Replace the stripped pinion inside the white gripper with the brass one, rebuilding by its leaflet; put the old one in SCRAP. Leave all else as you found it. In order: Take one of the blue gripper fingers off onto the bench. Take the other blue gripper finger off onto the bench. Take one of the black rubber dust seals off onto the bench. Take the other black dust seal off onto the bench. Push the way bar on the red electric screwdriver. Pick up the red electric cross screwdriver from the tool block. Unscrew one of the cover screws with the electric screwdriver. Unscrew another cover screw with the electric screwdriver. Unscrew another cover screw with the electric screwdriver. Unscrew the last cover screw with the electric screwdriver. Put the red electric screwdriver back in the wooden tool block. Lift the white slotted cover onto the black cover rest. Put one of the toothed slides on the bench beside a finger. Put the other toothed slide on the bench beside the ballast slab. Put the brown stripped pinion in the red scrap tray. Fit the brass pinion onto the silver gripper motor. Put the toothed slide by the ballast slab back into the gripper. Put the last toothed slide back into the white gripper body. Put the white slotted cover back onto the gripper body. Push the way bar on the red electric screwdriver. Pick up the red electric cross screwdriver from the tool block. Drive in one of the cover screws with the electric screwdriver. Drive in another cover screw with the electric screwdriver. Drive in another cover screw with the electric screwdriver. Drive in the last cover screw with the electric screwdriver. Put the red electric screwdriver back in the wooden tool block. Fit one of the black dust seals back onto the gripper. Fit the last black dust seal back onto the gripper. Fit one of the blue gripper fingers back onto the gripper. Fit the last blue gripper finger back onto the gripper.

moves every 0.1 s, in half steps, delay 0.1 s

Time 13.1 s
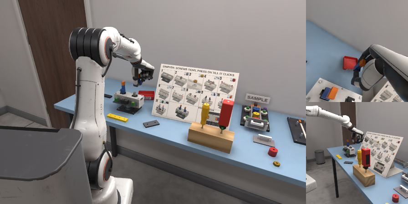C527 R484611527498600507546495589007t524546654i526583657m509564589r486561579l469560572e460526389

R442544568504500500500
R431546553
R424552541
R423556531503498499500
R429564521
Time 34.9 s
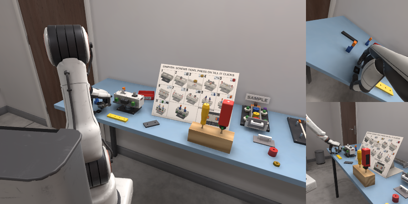C527 R425641495501600508544492589026t524533655i524597657m509562605r486557593l469555585e448523378

R503460499
R506434502t500503500
R513418501t500503500
R534414503
R553422506
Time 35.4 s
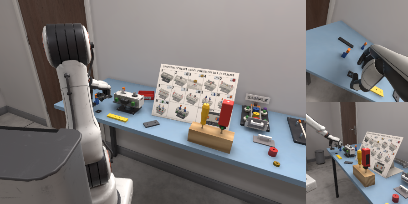C527 R429624495501600509544492589022t524536655i524597657m509562605r486557594l469555585e452522369

R571434508
R582446510
R591458511
R593464510
R595472511
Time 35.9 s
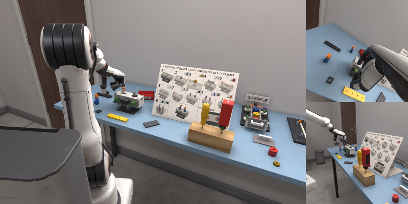C527 R448611497500600508544493589022t524536655i524597657m509562605r486557594l469555585e455521363

R595480511
R598490510
R595496511
R576508508
R547514504
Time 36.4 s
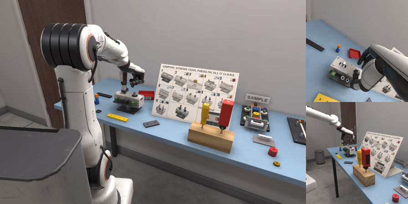C527 R474608500500600507544494590022t524536655i524597657m509562605r486557594l469555585e456521363

R523510501504500498500
hold
R501500498
hold
hold
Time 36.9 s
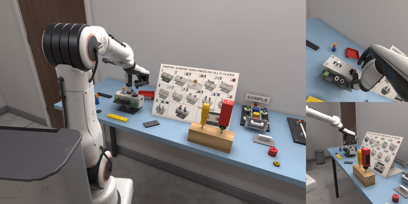C527 R478610501500600509544492590022t524536655i524597657m509562605r486557594l469555585e457521365

hold
R499514497500502500500
R498528496
R498532499
R500528500
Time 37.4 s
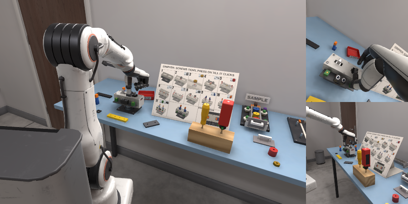C527 R478614501500600509545492589022t524536655i524597657m509562605r486557594l469555585e457521365

R501524498
R501514498
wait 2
R501502498
R501500498
R501498498t500500501
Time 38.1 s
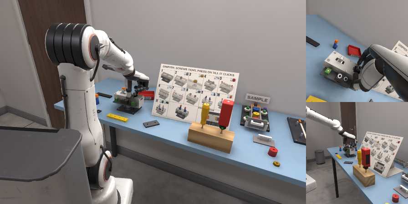C527 R478618501500600508545492589021t524537654i524597657m509562605r486557594l469555585e457521367

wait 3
Rt501504500i501494500
hold
hold
Rt500502500i500494500
hold
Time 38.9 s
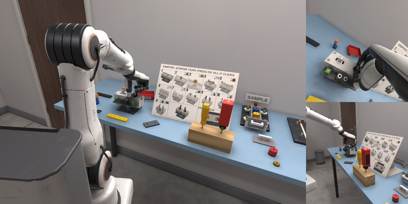C527 R478618501500600509545492589015t525541655i525591657m509562605r486557594l469555585e457521367

Rt500502500i501494500
Rt500503500i501494499
Rt500503500i501494499
Rt500499500i500499500
Rt500501499i500498499m500500499r500500499l501500499
Rt500503499i500496498m500500496r500501497l501501497
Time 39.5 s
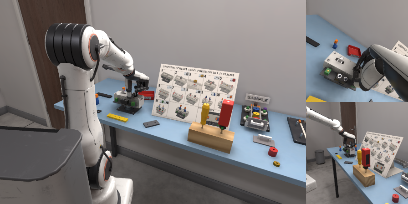C527 R478618501500600509545492589009t525543655i526585657m509562605r486557594l469555585e457521367

Rt500503499m500499495r500500496l501501496
Rt500505499i501495498m500500495r500500496
Rt500506498i501494498m500500495r500500496l500500496
Rm500500496r500500496
Rt500507498i501493497m500500496r500501496l501501497
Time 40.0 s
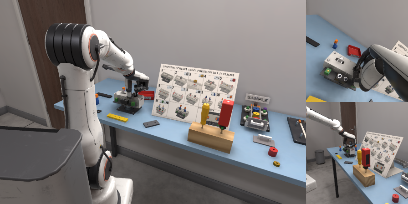C527 R478618501500600509545492589009t525543655i525584657m509562599r486557589l470556580e457521367

Rm500500496r500501496l501501497
R501496498
R501488498m500500496r499501496l500501497
R501476498
R500468500t501507497m500501497r499501497l500501497
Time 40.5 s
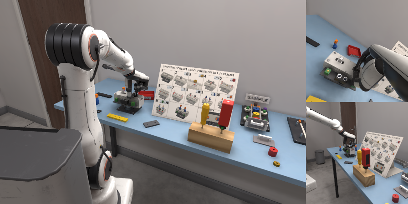C527 R478617501500600508545492589009t524543655i525584657m509562593r486558583l470557575e457521367

R498468499
R498470499500498500500m500502498r500502499l500501498
R488470504500492500500
R464470515500484500500
R436478526498478499500r499502499
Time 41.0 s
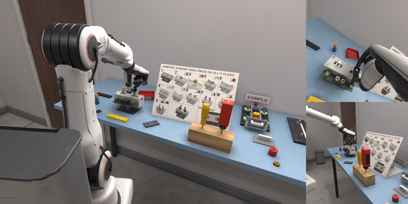C527 R477609501500600509542492590010t525543655i525584657m509564589r486560580l469559572e456521364

R416490534500470500500
R408506541500466500500
R405516541501466503500
R408530541501466503500
R413542539502466504500
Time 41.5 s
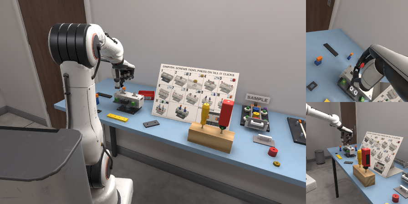C527 R454608511499600507516493599010t525543655i525584657m509564589r485561579l469559572e456522373

R418558535502464504500
R428572530503464502500
R448582522503468502500
R467588514502470504500
R483580508502474504500
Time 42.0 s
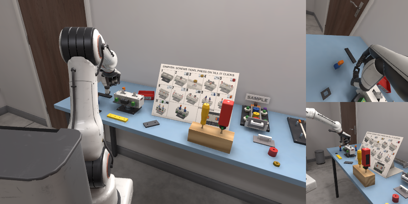C527 R434625520497600506483494598010t525543655i525584657m509564589r485561579l469559572e454526389

R495566504502484504500
R503546499502492504500
R504528498
R502514497
R501506498
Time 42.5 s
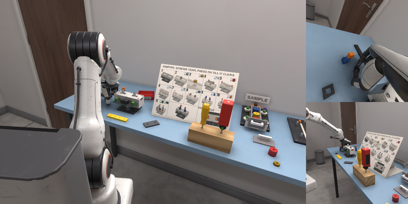C527 R431641522495600506468493595010t525543655i525584657m509564589r485561579l469559572e454530398

hold
hold
R501502498
hold
R501504498
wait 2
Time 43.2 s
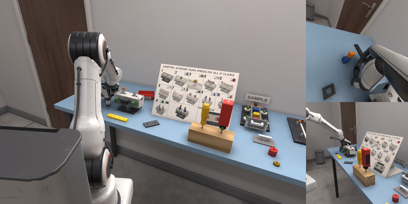C527 R431642522494600506469492595010t525543655i525584657m509564589r485561579l469559572e454530398

R501500498
R501498498
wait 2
Rt500504499i501496499
Rt500500499i500499500
Rt500499500i500501500
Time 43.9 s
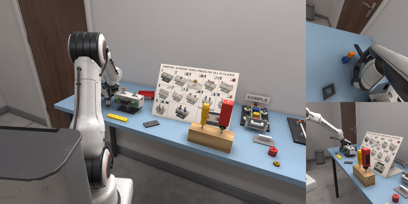C527 R431641522494600506469492595010t525543655i525584657m509564589r485561579l469559572e454530398

Rt500498500i500502500
Rt500497500i499503500
Rt500496500i499504500
Rt499492500i498511499m500499506r500497504l501498505
Rt499493501i499510499m500499508r501496505l500498504
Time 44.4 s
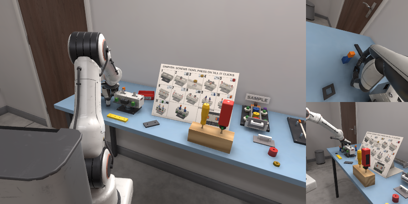C527 R431642522494600506469492595014t525540654i525587657m509564589r485561579l469559572e454530398

Rt499494502m500499508r500497509l501497508
Rt499497500i500502500m500500508r500499505l501499504
Rm500499508r500500504
Rr500500503l501500502
Rm500499504
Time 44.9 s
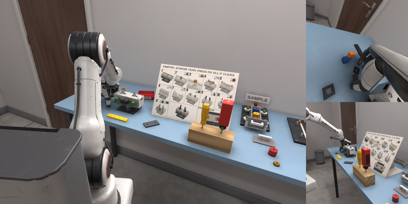C527 R431641522494600506469492595025t523533654i524597656m509562603r486557589l469556580e454530398

Rr500500503l500500502
Rt500500501r500500503l500500503
R501490498r500500503
R501476498
R501464498t500502500l501500501
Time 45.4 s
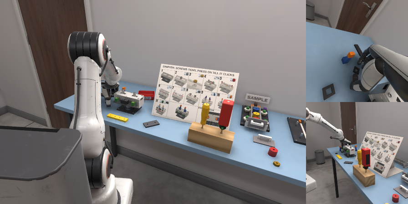C527 R431640522494600506469492595025t523533655i524597656m509561606r486557593l469556584e454530398

R500460496t501503500
R499468497t501504500
R501484498
R501496498
hold
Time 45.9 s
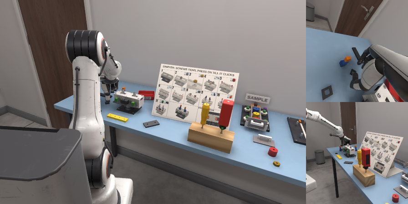C527 R431634522494600506469492595021t524537655i524597656m509561606r486557594l470556584e454528395

hold
Rt500499501i500501503m500500501
Rt500492510i500512514m499502516
Rt499473521i501531521m498513544
Rt501461520i506543516m498553566
Rt498458509i508532507m501582553
Rt498473500i504518499m502572525
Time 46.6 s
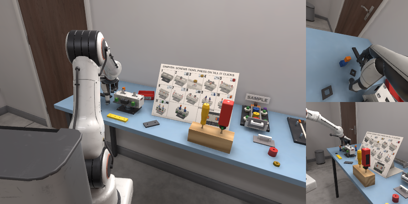C527 R431634522494600506469492595070t524511676i525629678m507576653r486557594l470556584e454528395

Ri505507499m502535502
Rt499496499m501512499
Rm500504500
hold
hold
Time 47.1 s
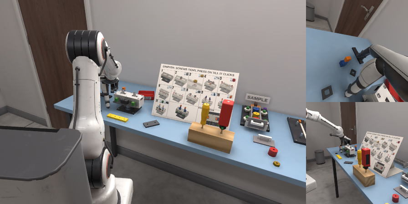C527 R431634522494600506469492595137t522484675i534646678m509649678r486557594l470556584e454528395

R499478483501502498500t500505501i500495500m500494500
R498456466499506497500t500511501i500490500m500488500
R512436451499508497500t500513501i500491500m500488500
R533430441498508499500t499513500m500488500
R555430440497506501500t499512500i500494499m500488500
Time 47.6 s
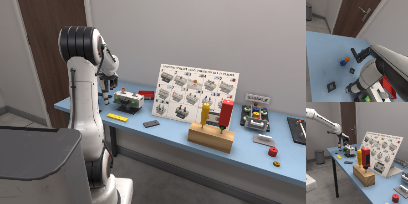C527 R433624514496600507473492596118t522497677i533635679m509637678r486557594l470556584e454525385

R572436444497506501500t500512500i500490499m500488500
R582444450497504501500t500513500i500490499m500488500
R587448453496502502500t500512500i500489500m500488500
R591452458t500510500i500487500m500488500
R597456460497502501500t500509500i500487500m500495500
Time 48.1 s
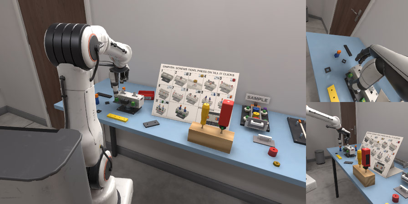C527 R455606499494600507477492597079t521517677i533618678m509616678r486557594l470556584e457521364

R597460460496502502500t500502500i500495500m500495500
R598464458494500501500t500502500i500497500m500497500
R596468457493500500500m500498500
R598470454t500510499i500494500m500495499r500500497l500500498
R597472453494502501500t500501500i500499500m500499500r500499500l500499500
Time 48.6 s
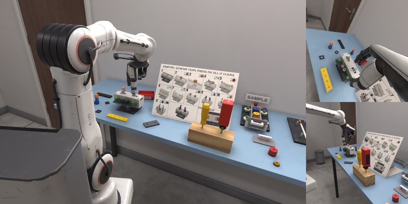C527 R478598489492600505478493597068t521521677i533611678m509611678r486557594l470556584e456521360

R595474452493502500500t500508499i500496500m500495499r500500498l500500499
R597476448493502500500t500496500i500502500m500502500r500500501l500500501
R597478448493502500500
R596478450493502500500m500503501
R596476450493500500500r500500501
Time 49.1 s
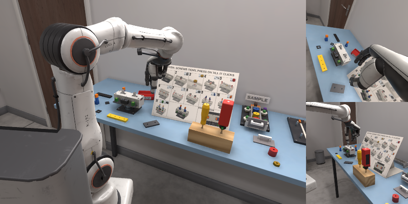C527 R504591475491600502480496598065t521524676i533610678m509610677r486557593l469556584e457521361

R597476448493500500500
R596478450493502500500
R598478451493502500500
R597476453493502500500
R595476452493502500500
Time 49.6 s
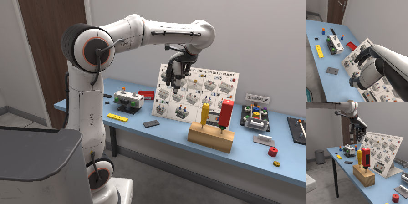C527 R530584461490599498482500598066t521523676i533610678m509610678r486557594l469556584e465522367

R596476450494500501500
R596476450494500501500
R596478450493502500500
R596480450493502500500
R594482449493502503500
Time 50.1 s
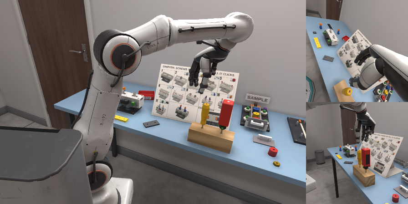C527 R555578448489599494483504599066t521523676i533610678m509610678r486557594l469556584e480525373

R594484449
R594488449494502501500
R594496449494502501500
R593510451496502502500
R581538455500504504500
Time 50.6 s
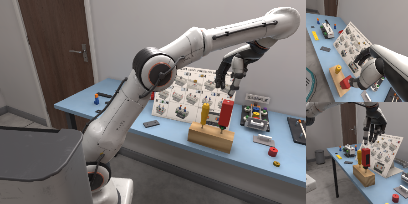C527 R581574434486599491485507599066t521523676i533610678m509610678r486557594l469556584e504537376

R564566463501508506500
R542590475501508506500
R520602487504508505500
R502606497507510504500
R493602500507510504500
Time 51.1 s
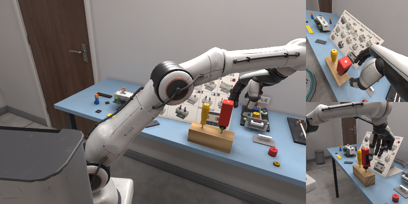C527 R594596427479598495492504600066t521523676i533610678m509610678r486557594l469556584e515545375

R489584502505508503500
R489562502504506500500
R490532501
hold
hold
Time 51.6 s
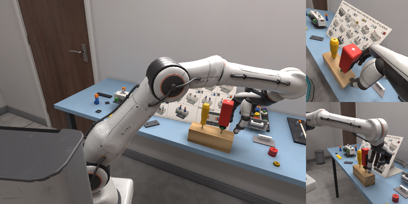C527 R591613428476597499497500600066t521523676i533610678m509610678r486557594l469556584e512542373

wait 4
R497498501
hold
hold
hold
R489498491499498502500
R483498482499496502500
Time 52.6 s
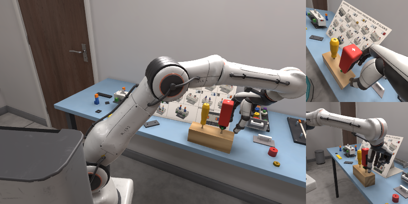C527 R591613428477597499496500600066t521523676i533610678m509610678r486557594l469556584e512542373

R485498479499496502500
R489498481
R489498484
R489498484
R490498482
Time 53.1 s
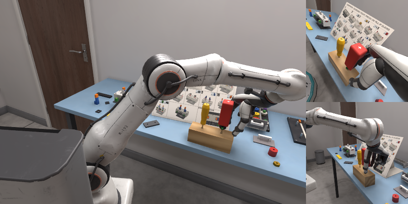C527 R587613422476597498494500600067t521523676i533610678m509610678r486557594l469556584e510540371

R492500483
R495498490
R498498496
hold
hold
R504498517
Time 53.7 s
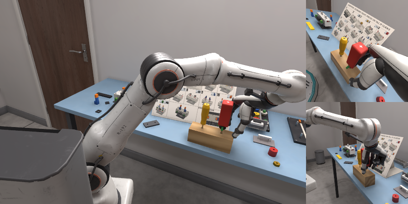C527 R586613420476597498494500600067t521523676i533611678m509610678r486557594l469556584e508539370

R508496529498500499500t500505500i500498500m500497499r500500499
R507478523498506496500t500510500i500496500m500495499r500500496l501501497
R501458506500512493500t501514499i500494500m500493499l501501496
R495436497502518489500t500497500i501500500m500501500r500500501l500500501
R492428495501522487500i500502500m500503501
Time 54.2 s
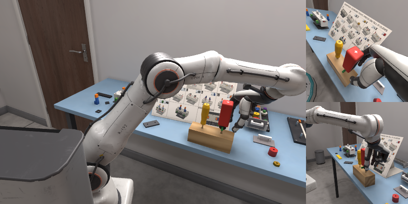C527 R588608424477597498499502600054t522532676i533607678m509606677r486557591l470556582e507538371

R492426495500522486500i500503500
R493426493500522486500
R489426491500522486500
R488424490500522486500
R483426489500520488500
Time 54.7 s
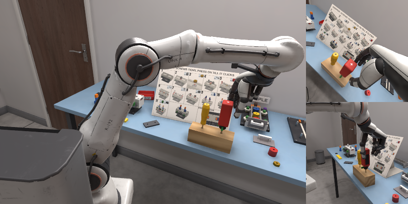C527 R587587422491600502522500597063t521524676i534609678m509608678r486557594l469556584e487527366

R480436490500518488500
R475462494499516490500
R473490502500512493500
R476526508
R480552513498502499500
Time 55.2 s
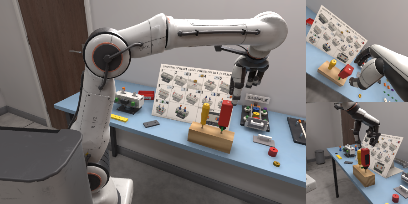C527 R582577421500600503536498593063t521524676i534609678m509608678r486557594l469556584e475523364

R487568513
R491568511
R496562507
R496552502
R497530501
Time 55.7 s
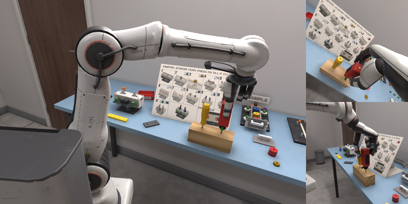C527 R579595424500600502537499593063t521524676i534609678m509608678r486557594l469556584e472523364

hold
hold
hold
hold
R498498499499506497500
R497498498499512497500
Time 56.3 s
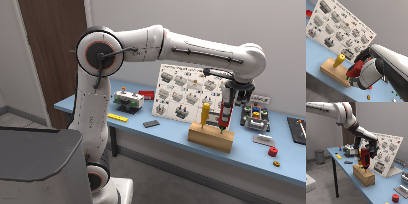C527 R579597424500600502537498593063t521524676i534609678m509608678r486557594l469556584e472523364

hold
hold
hold
Rt500504500i500497500m500497500
Rt500506500i500495500m500495500
Rm500495500
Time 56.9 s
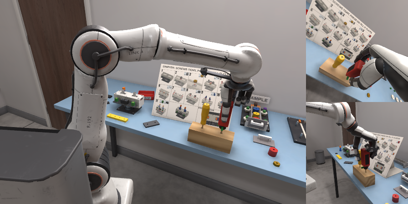C527 R579597423501600501542498591062t521525676i534608678m509608678r486557594l469556584e470522364

Rt500504500i500495500m500495500
Rt500503500i500495500m500495500
Rt500503500i500495500m500495500
Rt500503500i500495500m500495500
Rt500503500i500495500m500495500
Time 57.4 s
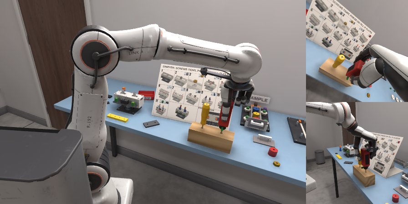C527 R579597423501600501542498591047t522532676i534600678m509599678r486557594l469556584e470522364

Rt500503500i500495500m500495500
Rt500504500i500495500m500499499
Ri500501500m500500499
Rt500506499i500497499m500495498
Rt501520495i499489497m500487496r500501496l501500497
Rt503533490i498482495m499481494r500500496l501501496
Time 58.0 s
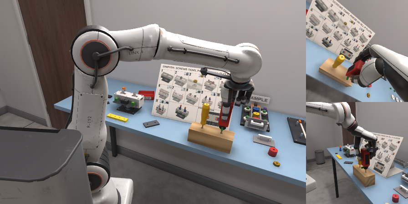C527 R579597423501600501542498591040t522535676i534596678m509596678r486557594l469556584e470522364

Rt503536488i497481494m499481493r500500496
Rt503537488i497481494m499480493r500500496l501501496
Rr500500496
Rr500501496l501501497
Rr500501496l500501497
